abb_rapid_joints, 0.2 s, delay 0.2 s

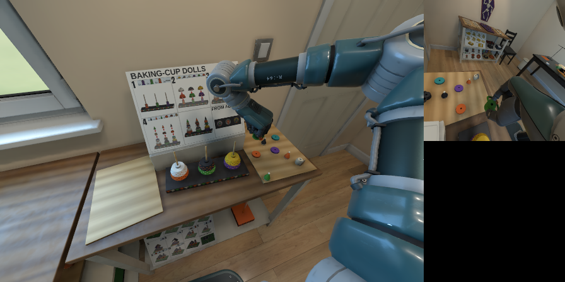R joints 131 39 -129 103 -73 115 3, 464 -272 966, 13 -19 -97, -65 -76 6, 10, tips 15 29 125, 15 63 126, 7 44 67, -10 42 59, -21 41 54. Torso joints 555. Base. Head -14 43. Camera 133 -24 1282, 71 -18 -69, -25 -97 0
MoveAbsJ [130.7,39.0,-129.0,103.1,-73.3,115.2,2.8], vmax, fine, tool0;
g_MoveTo 9.8;
Set_thumb [15.4,28.6,125.0];
Set_index [15.3,63.0,126.0];
Set_middle [6.6,43.8,66.6];
Set_ring [-10.4,41.6,59.0];
Set_little [-21.4,40.6,53.8];
Set_torso [555.1];
Set_base [0.0,0.0,0.0];
Set_head [-14.4,43.1];

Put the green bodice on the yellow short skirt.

MoveAbsJ [129.2,30.7,-131.2,92.7,-61.5,115.2,11.6], vmax, fine, tool0;
g_MoveTo 0.0;
Set_thumb [16.7,36.7,123.5];
Set_index [16.3,55.2,124.0];
Set_middle [6.5,43.8,66.4];
Set_ring [-9.7,41.1,59.5];
Set_little [-20.9,40.5,53.8];
Set_torso [554.0];
